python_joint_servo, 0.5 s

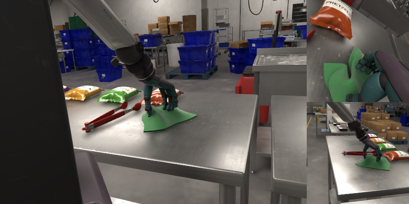R joints 14 30 -34 112 10 8 17, 416 -357 41, 1 -1 -100, 43 -90 1, 60, tips 15 9 124, 21 84 125, 4 84 125, -12 85 121, -27 87 109. Torso joints 677. Camera -332 -66 297, 90 -33 -27, -36 -93 -7
arm.servo_j([0.236, 0.530, -0.599, 1.947, 0.169, 0.138, 0.294])
arm.gripper.move(0.060)
arm.move_thumb(0.015, 0.009, 0.124)
arm.move_index(0.021, 0.084, 0.125)
arm.move_middle(0.004, 0.084, 0.125)
arm.move_ring(-0.012, 0.085, 0.121)
arm.move_little(-0.027, 0.087, 0.109)
torso.move(0.677)

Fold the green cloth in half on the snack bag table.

arm.servo_j([0.153, 0.465, -0.695, 1.916, 0.131, 0.251, 0.311])
arm.move_thumb(0.015, 0.008, 0.124)
